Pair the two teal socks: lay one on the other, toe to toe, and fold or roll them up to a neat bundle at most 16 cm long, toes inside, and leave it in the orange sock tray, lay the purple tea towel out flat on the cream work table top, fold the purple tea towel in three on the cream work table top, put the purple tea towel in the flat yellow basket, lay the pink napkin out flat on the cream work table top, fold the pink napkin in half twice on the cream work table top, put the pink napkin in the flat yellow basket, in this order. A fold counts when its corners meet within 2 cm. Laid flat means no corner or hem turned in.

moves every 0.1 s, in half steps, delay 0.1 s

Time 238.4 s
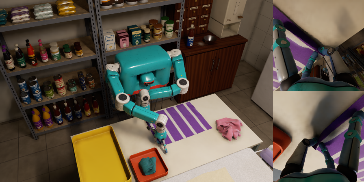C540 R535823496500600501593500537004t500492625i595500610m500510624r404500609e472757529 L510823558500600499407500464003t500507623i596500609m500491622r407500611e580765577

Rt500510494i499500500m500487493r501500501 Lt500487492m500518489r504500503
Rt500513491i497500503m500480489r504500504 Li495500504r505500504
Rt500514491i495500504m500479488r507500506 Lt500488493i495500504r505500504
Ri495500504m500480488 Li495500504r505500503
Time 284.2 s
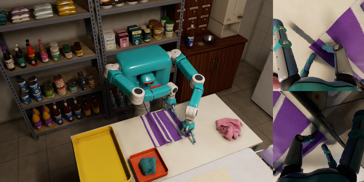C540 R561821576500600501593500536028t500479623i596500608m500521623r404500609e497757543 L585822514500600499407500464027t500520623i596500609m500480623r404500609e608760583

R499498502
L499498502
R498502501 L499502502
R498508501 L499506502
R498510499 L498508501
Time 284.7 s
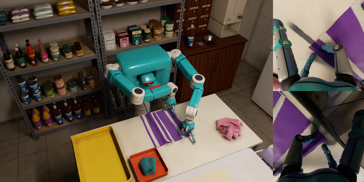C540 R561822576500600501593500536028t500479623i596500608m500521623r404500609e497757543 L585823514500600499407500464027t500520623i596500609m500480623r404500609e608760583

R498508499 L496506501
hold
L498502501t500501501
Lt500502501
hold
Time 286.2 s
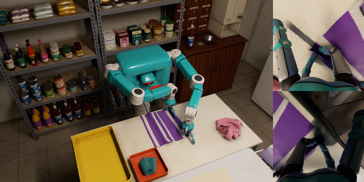C540 R560823576500600501593500536005t500492623i596500608m500511624r404500609e497758543 L584823514500600499407500464007t500509623i596500609m500488623r404500609e607761583

Rt500505500m500494499 Lt500496501m500505500
Rt500499500m500493501 Lt500496501m500505500
Rt500507496i499500501m500489494r501500501 L501502502t500500501m500506499
Rt500514492i497500503m500481488r503500503 Lt500498499m500504498
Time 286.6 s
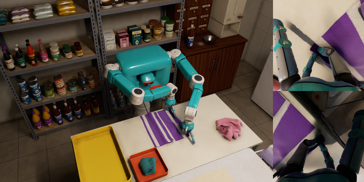C540 R560823576500600501593500536001t500493624i596500608m500508626r404500609e497758543 L584823514500600499407500464001t500505624i596500609m500490624r404500609e607761582

Rt500518490i495500504m500477483r506500505 Lt500492496i499500501m500512494r502500501
Ri495500504r507500505 Lt500487492i496500503m500519488r505500504
Ri495500504r506500504 Lt500484490i494500505m500523485r505500504
Ri495500504r505500504 Li495500504r505500504
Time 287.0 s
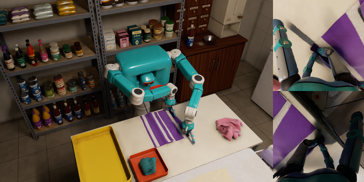C540 R560823576500600501593500536000t500495624i591500612m500508625r410500614e497758543 L584823514500600499407500464000t500504623i593500611m500492624r407500611e607761583

Ri494500504r506500504 Li495500504r505500504
R501500502i494500504 L503500503i495500504r506500504
R507492504501500498500i494500504 L508492507503500497500i494500504r506500504
R514482508502500494500i494500503r504500502 L514482508504500493500r506500504
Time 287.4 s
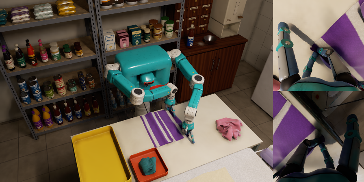C540 R561823576500600501593500536000t500495624i585500617m500508625r417500618e497758543 L585823514500600499407500464000t500504623i588500615m500492624r413500616e608760583

R522472511503500488500i494500503r505500502 L520474510503500488500r506500503
R526470512506500487500i495500503r505500502 L526470512504500487500i496500502r506500503
R530476513506500485500i495500502r505500502 L530474513506500485500i496500502r506500503
R531482513507500483500i496500502 L532480512507500483500i496500502
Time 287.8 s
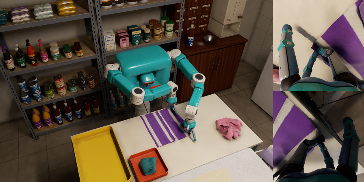C540 R565818578507600503593493536000t500495624i579500620m500508625r422500620e497757543 L589819516507600502407508464000t500504623i583500618m500492624r420500619e609758583

R531484515508500481500 L535484515508500481500i496500502r504500502
R533484516506500481500 L535482517508500481500i496500502
R535484517506500481500e503500503 L535482517508500481500i496500502
R537482515508500481500 L537482515508500481500
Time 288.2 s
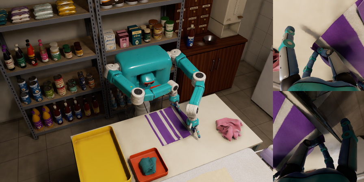C540 R573815582521597509591477536000t500495624i575500622m500508625r424500621e498758544 L598815519522597508409523465000t500504623i578500621m500492624r424500622e610754583

R537484515508500481500 L537484515508500481500
R537486515508500481500 L535484517505500483500
R535482517508500481500 L534482518505500483500
R535478517508500481500 L535478517508500481500
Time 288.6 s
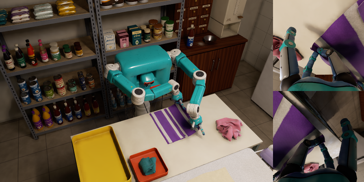C540 R581812584533593514587464534000t500495624i575500622m500509625r424500621e498759545 L605812522533593512413536467000t500504623i576500622m500492624r425500622e611752583

R535476515506500481500 L531476515508500481500
R531474515505500483500 L528470512507500483500
R529468515506500485500 L528466512506500485500
R523466513506500487500 L524466511506500487500
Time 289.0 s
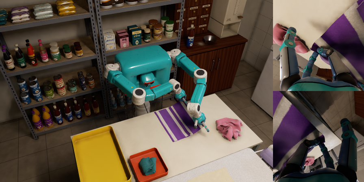C540 R590806588546587519581450532000t500496623i575500622m500509626r424500621e500760547 L613806525546587518419550469000t500504623i576500622m500492624r425500622e612748584

R516472509503500488500 L516472509503500488500
R508480507502500492500 L508482507502500492500
R503488503 L503490503
hold
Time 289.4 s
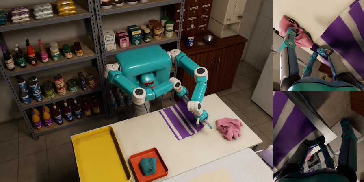C540 R593801589552583521577444530000t500496623i575500622m500509626r424500621e500760547 L617802527552583520422556470000t500504623i576500622m500492624r425500622e613746584

R499498502
hold
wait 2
R492496500 L494496500
R483492495499500502500 L485492495499500502500
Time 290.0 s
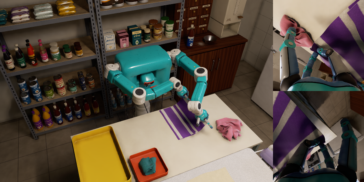C540 R593801589552583521577444530000t500496623i575500622m500509626r424500621e500760547 L617802527552583520423556470000t500504623i576500622m500492624r425500622e612745584

R476490491498500506500 L476488491499500504500
R470490489498500506500 L470488489496500505500
R468492488496500505500 L469490491496500505500
R466492488496500505500 L467490490498500506500
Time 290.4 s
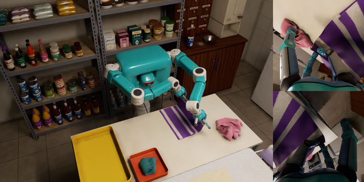C540 R586800587549585520579448531000t500496623i575500622m500509626r424500621e496759543 L611800524549585518421553469000t500504623i576500622m500492624r425500622e609745582

R466492488498500506500 L466490488498500506500
R466492488498500506500 L466492488498500506500
R465494490498500508500e480486484 L464494489496500507500
R465496490498500508500 L464494487496500507500
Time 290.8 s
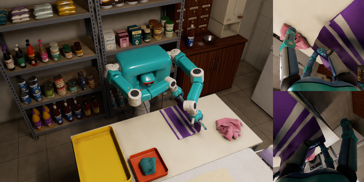C540 R579799584545587518582452532000t500496623i575500622m500509626r424500621e492756539 L603799521545588517418548469000t500504623i576500622m500492624r425500622e604745580

R465498490498500508500 L466498488498500506500
R464502487498500508500 L466500488498500506500
R466506488496500507500 L466504488496500507500
R467508490496500507500 L466508488496500507500
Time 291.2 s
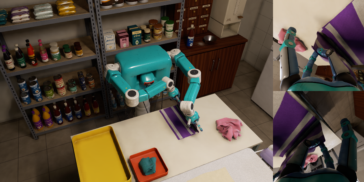C540 R572799581541590517584456532000t500496623i575500622m500509626r424500621e488755537 L597799519542590516416544468000t500504623i576500622m500492624r425500622e600745578

R467510490498500508500 L467512490498500508500
R468512488498500508500 L467514490498500508500
R470514489498500508500 L472516490496500507500
R472518490498500508500 L472518490496500507500
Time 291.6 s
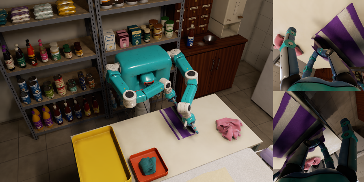C540 R565803578535592515586462533000t500496623i575500622m500509626r424500621e483756534 L589803516536592513414538467000t500503623i576500622m500492624r425500622e593748577

R474522490496500507500 L473520492496500507500
R474524490496500507500 L476522491496500507500
R477524493496500507500 L479526492498500508500
R476526495497500510500 L479528494498500508500
